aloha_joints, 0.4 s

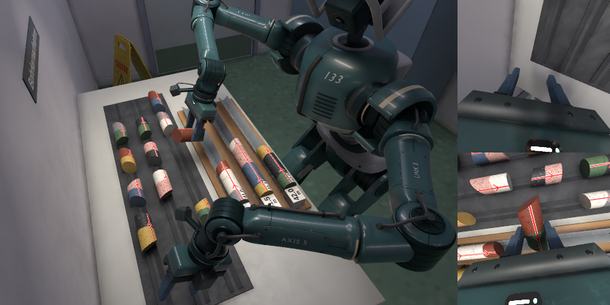R joints 111 40 -109 120 -100 74 77, 448 -131 105, 36 0 -93, 8 -100 3, 41. L joints 95 53 -93 85 77 -66 -55, 621 322 115, 49 -1 -87, -87 0 -49, 56. Torso joints 306. Base. Camera 623 591 732, -27 -66 -70, -92 39 -1
[1.650, 0.921, -1.627, 1.475, 1.338, -1.149, -0.955, 0.51, 1.932, 0.693, -1.898, 2.098, -1.743, 1.290, 1.346, 0.38, 0.306, 0.000, 0.000, 0.000]

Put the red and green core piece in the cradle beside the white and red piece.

[1.648, 0.921, -1.628, 1.476, 1.337, -1.147, -0.954, 0.51, 1.961, 0.638, -1.908, 2.116, -1.673, 1.280, 0.694, 0.01, 0.307, 0.000, 0.000, 0.000]
